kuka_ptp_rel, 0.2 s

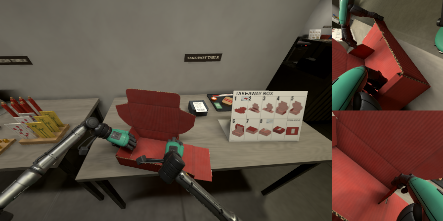R joints 7 16 -45 120 -26 -87 57, 406 -54 850, 15 -4 -99, 96 -22 15, 96, tips 15 -23 117, 21 118 116, 4 120 116, -12 117 116, -28 113 96. L joints 35 38 -37 83 83 -74 -91, 492 170 822, 23 -6 -97, 24 97 0, 45, tips 15 -17 125, 21 -77 125, 4 -77 125, -13 -78 122, -27 -79 109. Torso joints 301. Base. Head -5 35. Camera 117 -7 1368, 77 -7 -63, -9 -100 1

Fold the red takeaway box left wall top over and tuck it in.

R: PTP_REL {A1 0.09, A2 0.01, A3 0.15, A4 -0.30, A5 0.15, A6 0.27, A7 0.00}
R: SET_ring({ring_x 0.0, ring_y -0.9, ring_z 0.3})
L: PTP_REL {A1 0.03, A2 -0.03, A3 -0.02, A4 -0.06, A5 -0.01, A6 -0.01, A7 -0.02}
L: GRIP(44.8)
L: SET_index({index_x -0.7, index_y 1.1, index_z 0.0})
